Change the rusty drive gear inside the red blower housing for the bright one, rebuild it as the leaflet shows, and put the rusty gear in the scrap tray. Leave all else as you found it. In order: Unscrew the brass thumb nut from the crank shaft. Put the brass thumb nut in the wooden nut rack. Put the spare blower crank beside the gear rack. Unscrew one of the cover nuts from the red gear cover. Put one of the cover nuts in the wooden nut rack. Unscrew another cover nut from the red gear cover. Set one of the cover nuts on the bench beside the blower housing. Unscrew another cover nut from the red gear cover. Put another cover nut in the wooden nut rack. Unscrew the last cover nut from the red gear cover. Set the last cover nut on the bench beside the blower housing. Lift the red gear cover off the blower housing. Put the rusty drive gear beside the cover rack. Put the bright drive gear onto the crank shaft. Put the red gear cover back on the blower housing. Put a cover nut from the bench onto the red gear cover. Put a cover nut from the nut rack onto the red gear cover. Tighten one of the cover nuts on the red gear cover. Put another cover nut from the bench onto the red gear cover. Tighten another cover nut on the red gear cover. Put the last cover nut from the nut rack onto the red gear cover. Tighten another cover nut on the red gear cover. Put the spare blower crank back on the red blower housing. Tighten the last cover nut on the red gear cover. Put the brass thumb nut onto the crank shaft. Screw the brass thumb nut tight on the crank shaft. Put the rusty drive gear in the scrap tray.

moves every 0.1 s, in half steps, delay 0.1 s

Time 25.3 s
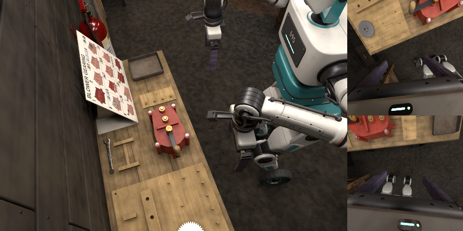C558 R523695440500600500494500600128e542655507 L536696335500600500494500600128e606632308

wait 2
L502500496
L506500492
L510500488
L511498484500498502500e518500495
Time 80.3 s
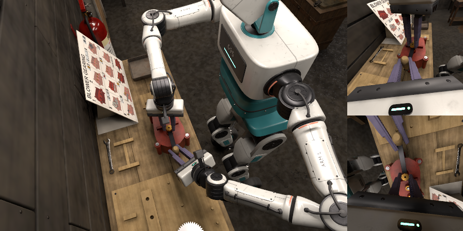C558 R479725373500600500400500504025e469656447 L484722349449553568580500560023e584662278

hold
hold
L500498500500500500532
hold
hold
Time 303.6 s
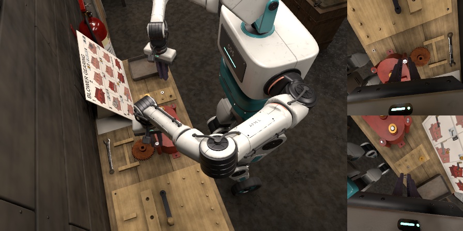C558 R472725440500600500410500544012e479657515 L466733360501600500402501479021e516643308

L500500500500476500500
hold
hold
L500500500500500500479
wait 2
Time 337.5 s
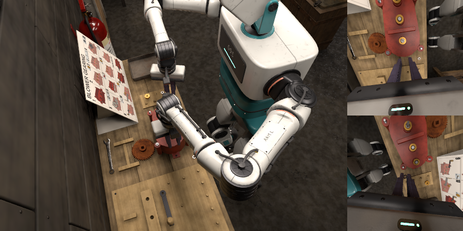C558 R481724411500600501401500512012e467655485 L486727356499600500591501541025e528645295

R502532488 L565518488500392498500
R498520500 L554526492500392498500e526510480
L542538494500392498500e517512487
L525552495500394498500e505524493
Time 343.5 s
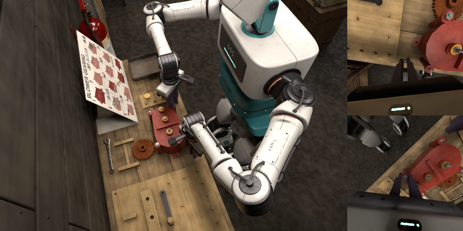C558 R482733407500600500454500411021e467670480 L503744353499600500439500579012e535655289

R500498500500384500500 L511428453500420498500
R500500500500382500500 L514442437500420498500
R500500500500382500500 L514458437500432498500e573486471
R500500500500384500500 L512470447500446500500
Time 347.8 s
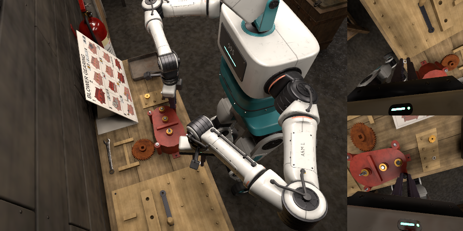C558 R482733407500600500525500597014e466663480 L507725335500600501400500508012e558648280

R500500500498618500500
R500500500500618500500
R500500500500616500500
R500500500500616502500
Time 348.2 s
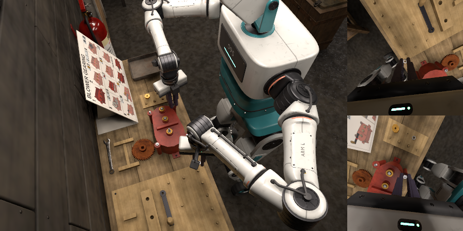C558 R482733407500600500591500542014e466664480 L507725335500600500400500508012e558648280

R500500500500618502500
R500500500500618500500
R500498500500618500500
R500498500500616500500
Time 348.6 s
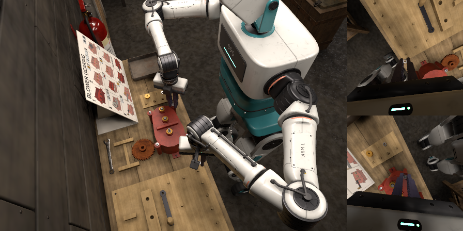C558 R482733407500600500590500456014e466666480 L507725335500600501400500508012e558648280

R500498500500616500500
R500498500500618502500
R500498500500618502500e500502500
R500498500500616500500
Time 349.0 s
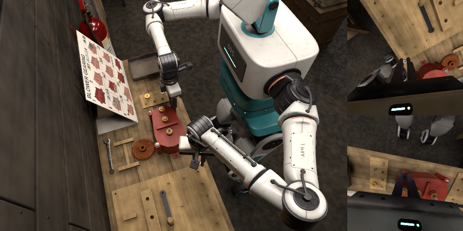C558 R482733407500600500523500403014e467668480 L507725335500600501400500508012e558648280

R500498500500616500500
R500498500500618500500
R500498500500618500500
R500498500500590500500
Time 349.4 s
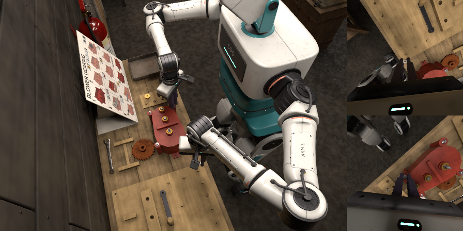C558 R482733407500600500439500421014e467670480 L507725335500600501400500508012e558648280

R500498500500544500500
hold
hold
hold
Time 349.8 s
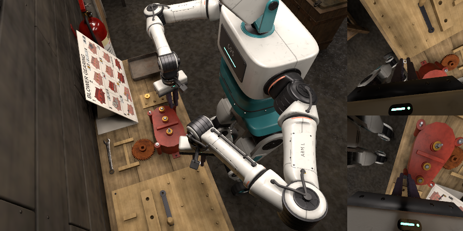C558 R482733407500600500412500452014e467671480 L507725335500600501400500508012e558648280

hold
hold
R500496500
hold
hold
R500496500500500500514
R500496500500500500507
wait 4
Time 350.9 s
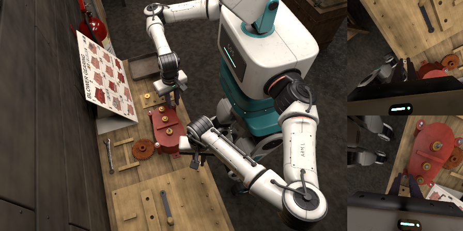C558 R482733407500600500412500452021e467671480 L507725335500600501400500508012e558648280

R502500500500474500500
R502500500500426500500
R500500500500394500500
R500502500500384500500e498484502
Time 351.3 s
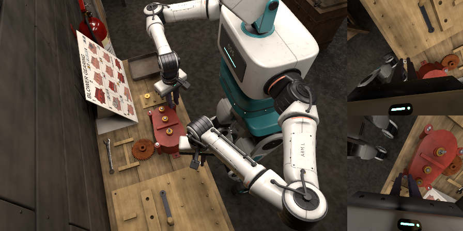C558 R482732407500600500427500431021e467670480 L507725335500600501400500508012e558648280

R500502500500384500500
R500500500500384500500
R500500500500382500500
R500498500500382500500
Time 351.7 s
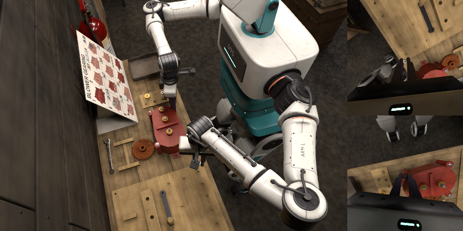C558 R482733407500600500506500400021e467668480 L507725335500600501400500508012e558648280

R500498500500384500500
R500500500500384500500
R500502500500382500500
R500500500500382500500
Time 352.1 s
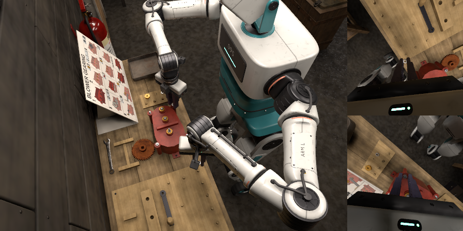C558 R482732407500600500581500442021e466666480 L507725335500600501400500508012e558648280

R500500500500384500500
R500500500500384500500
R500500500500384500500e498484498
R500500500500384500500
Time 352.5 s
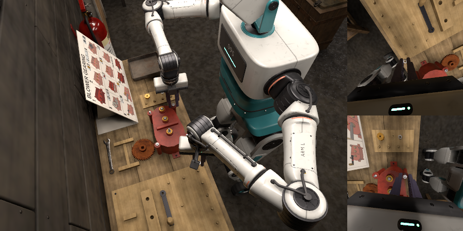C558 R482733407500600500596500526021e466665480 L507725335500600501400500508012e558648280

R500498500502382500500
R500498500502382500500
R500500500500384498500
R500500500500384498500
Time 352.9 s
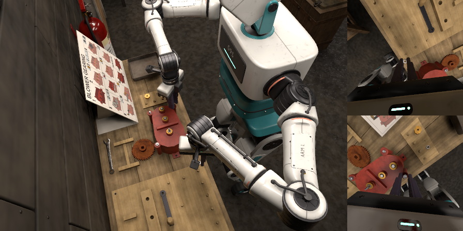C558 R482732407499600500540500592021e466663480 L507725335500600500400500508012e558649280

R500500500500384500500
R500500500500382500500e500490502
R500500500500382500500
R500500502500384500500
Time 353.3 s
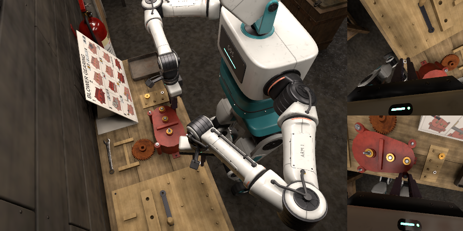C558 R482732407500600500455500589021e466662480 L507725335500600501400500508012e558648280

R500502500500384500500
R498500500500384500500
R500500500500410500500
R500500500500456502500
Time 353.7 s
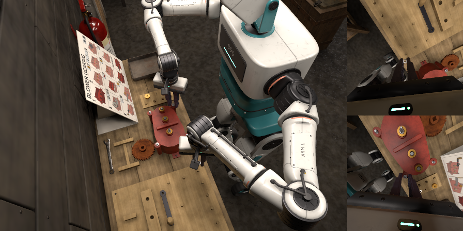C558 R482733407500600500402500522021e466661480 L507725335500600501400500508012e558648280

hold
hold
hold
hold
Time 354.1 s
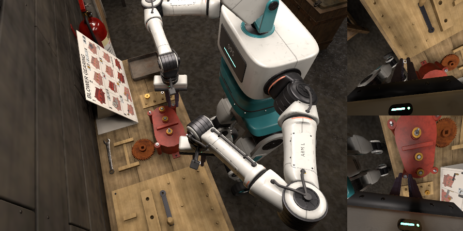C558 R482733407499600500400499502021e466660480 L507725335500600501400500508012e558648280

hold
R500502500
hold
hold
hold
R500500500500500500479
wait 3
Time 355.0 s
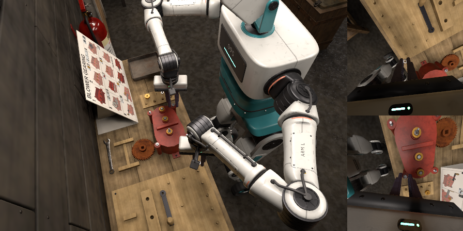C558 R482733407499600500400500503021e466661480 L507725335500600501400500508012e558648280

hold
hold
R500500500500526500500
R500500500500574500500
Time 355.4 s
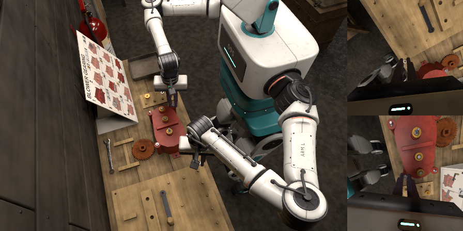C558 R482733407500600500400500502012e466661480 L507725335500600501400500508012e558648280

R500500500500606500500e500502500
R500500500500614500500
R500500500500616500500
R500500500500618500500
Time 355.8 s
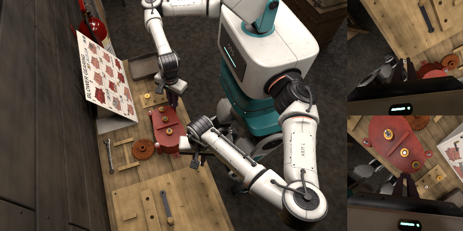C558 R482733407499600500425500566012e466661480 L507725335500600501400500508012e558647280

R500500500500618500500e500502502
R500500500500616500500
R500500500500616500500
R500500500498616500500
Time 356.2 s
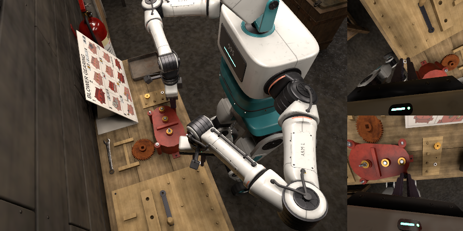C558 R482733407500600501503499600012e466662479 L507725335500600501400500508012e558647280

R500500500498616500500
R500500500500618500500e500504502
R500500500500618500500
R500500500500616500500
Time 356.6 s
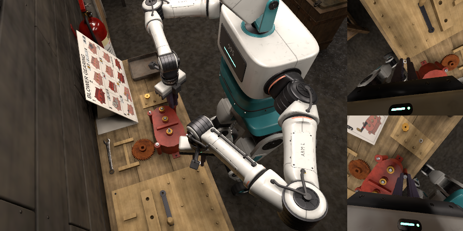C558 R482733407500600500579500561012e466664480 L507725335500600501400500508012e558648280

R500500500500616500500
R500500500500618500500
R500500500500618500500
R500500500500616500500e501500496
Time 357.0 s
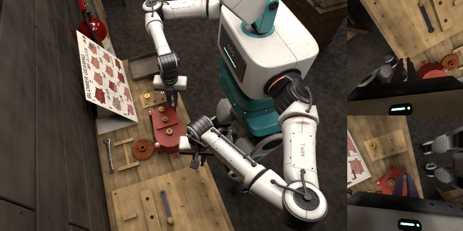C558 R482733407500600500597500477012e466666480 L507725335500600501400500508012e558648280

R502500500500616500500
R502500500500616500500
R502500500502616500500
R502500500502618500500
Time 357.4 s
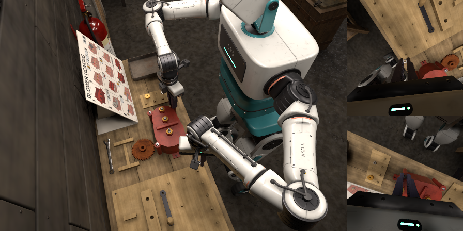C558 R482733407500600500544500410012e466667480 L507725335500600501400500508012e558648280

R502500500500618500500
R502500500500616500500
R502500500500616500500
R502500500500616500500
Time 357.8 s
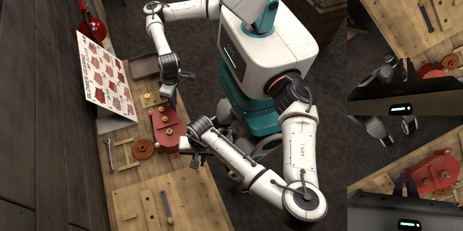C558 R482733407500600500458500409012e467670480 L507725335500600501400500508012e558648280

R502500500500590500500
R502500500500544498500
hold
hold
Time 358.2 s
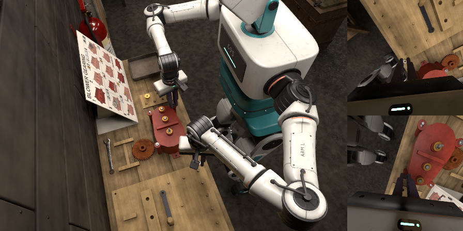C558 R482733407500600500412500452012e467672480 L507725335500600501400500508012e558648280

R500500500500500500514
R500500500500500500509
hold
hold
hold
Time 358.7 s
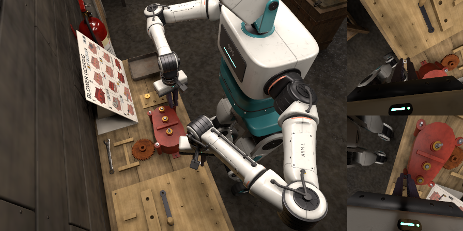C558 R482733407500600500412500452021e467672480 L507725335500600501400500508012e558648280

hold
R500500500500492500500
R500500500500450500500e498488500
R500500500500406500500
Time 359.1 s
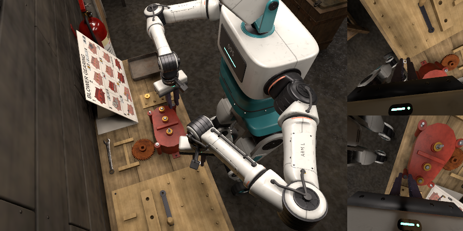C558 R482733407500600500416500446021e467672480 L507725335500600501400500508012e558648280

R500500500500388500500
R500500500500384500500
R500500500500382500500
R500500500500382500500
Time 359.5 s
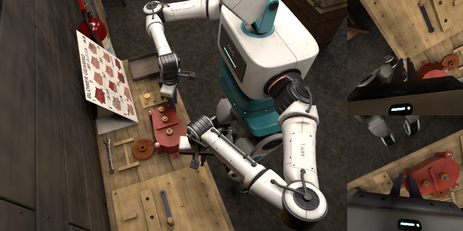C558 R482733407500600500485500401021e467669480 L507725335500600500400500508012e558648280

R500500500500384500500
R500500500500384500500
R500500500500384500500
R500500500500384500500
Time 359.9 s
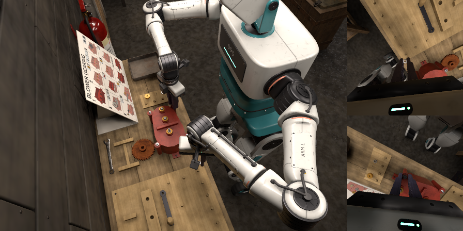C558 R482733407500600500567500426021e466667480 L507725335500600500400500508012e558648280

R500500500500382498500
R500500500500382498500e498484500
R500500500500384500500
R500498500500384500500
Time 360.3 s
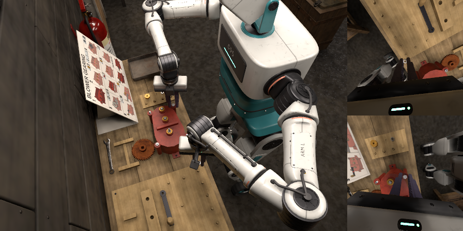C558 R482733407500600500600500505021e466665480 L507725335500600500400500508012e558648280

R500500500500384500500
R500500500500384500500
R500500500500382500500
R500500500500382500500
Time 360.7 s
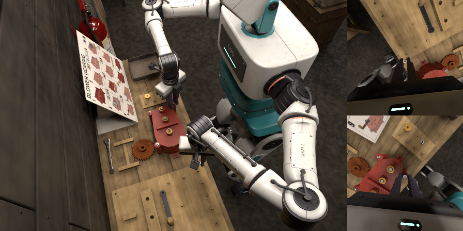C558 R482733407500600500560500580021e466664480 L507725335500600500400500508012e558648280

R500500500500384500500
R500500500500384498500
R500500500500384498500
R500500500500382500500e500490498
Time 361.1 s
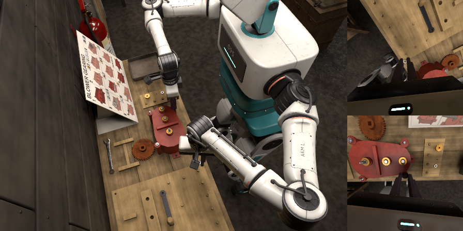C558 R482733407500600500476500597021e466663480 L507725335500600501400500508012e558648280

R500500500500382502500 Le500498500
R500500500500384500500e499488496
R500500500500384500500
R498498500500392500500
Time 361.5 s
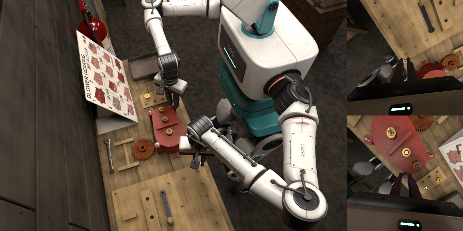C558 R482733407500600500409500543021e466661480 L507725335500600501400500508012e558648280

R500500500500432500500
R500500500500476500500
hold
hold
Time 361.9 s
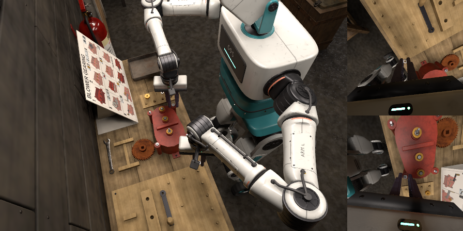C558 R482733407500600500400500502021e466660480 L507725335500600501400500508012e558648280

R500500500500500500479
hold
hold
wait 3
R500500500500508500500
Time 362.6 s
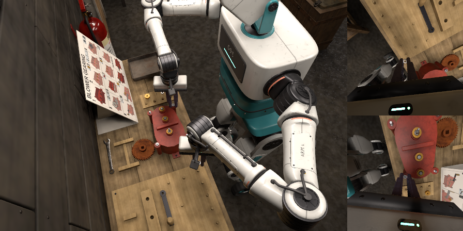C558 R482733407500600500400500502014e466660480 L507725335500600501400500508012e558648280

R500500500500550500500
R500500500500594500500
R500500500500612500500
R502500500500616500500
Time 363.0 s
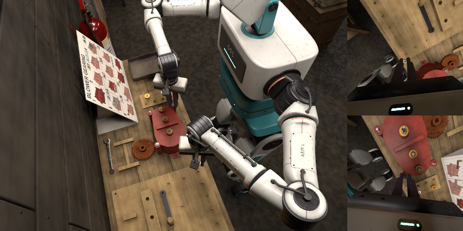C558 R482733407500600500407500538014e466661480 L507725335500600501400500508012e558648280

R502500500500618500500
R502500500500616500500
R502500500500616500500
R502500500500616500500
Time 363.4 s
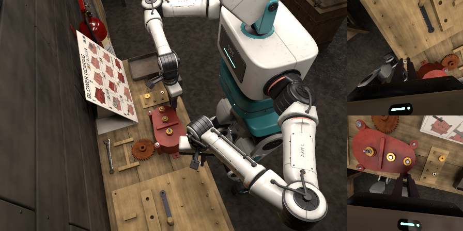C558 R482733407500600500471500596014e466662480 L507725335500600501400500508012e558648280

R502500500500616500500e500500498
R502500500500618500500
R502500500500618500500
R502500500500616500500
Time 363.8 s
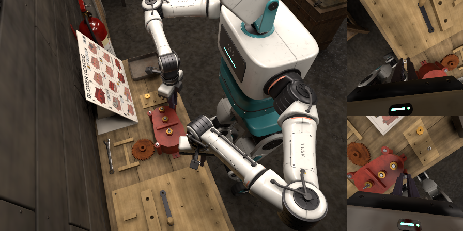C558 R482733407499600500555500583014e466663480 L507725335500600500400500508012e558648280

R502500500498616500500
R500500500498618500500
R500500500500618500500
R500500500500616500500
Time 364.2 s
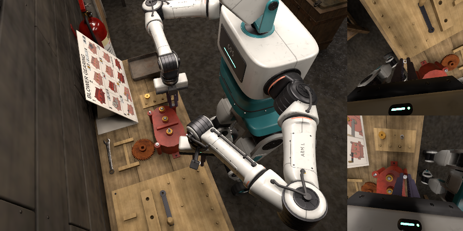C558 R482733407500600500600500510014e466665480 L507725335500600501400500508012e558648280

R500500500500616500500e500502500
R500500500500618500500
R500500500500618500500
R500500500500616500500
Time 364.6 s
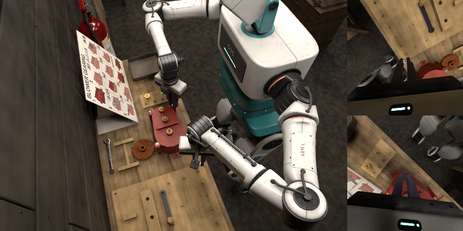C558 R482733407500600500570500429014e466667480 L507725335500600501400500508012e558648280

R500500500500616500500
R500500500500618500500
R500500500500618502500
R500500500500616502500
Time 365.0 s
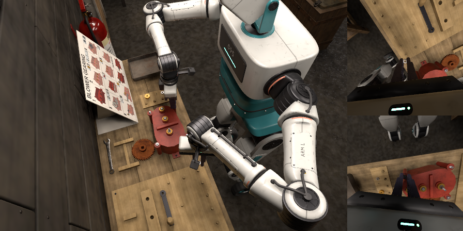C558 R482733407500600500489500401014e467669480 L507725335500600501400500508012e558648280

R500500500500616500500
R500500500500608500500e502508502
R500500500500568500500
R500500500500524500500
